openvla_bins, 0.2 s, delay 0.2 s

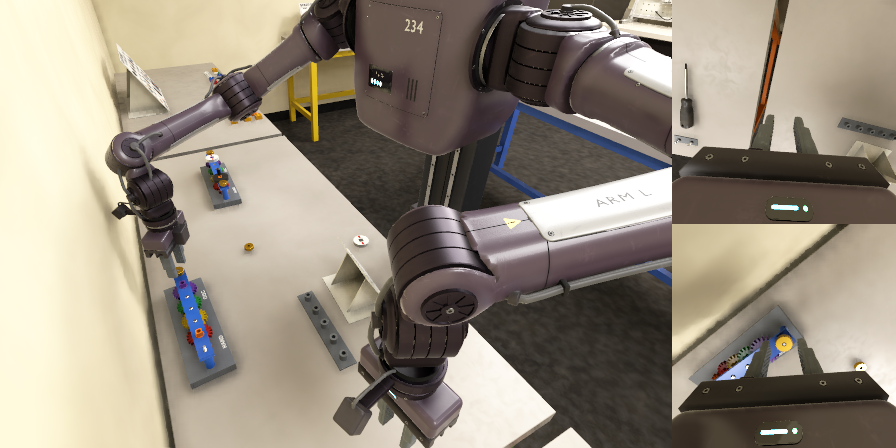R -369 96 870, -1 79 61, 5 -61 79, 38. L 77 255 474, -1 80 60, -60 -48 63, 28. Base. Camera 699, 0 -80 -60

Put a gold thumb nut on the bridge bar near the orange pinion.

133 122 132 128 111 114 89 128 128 128 128 128 128 65 128 128 128
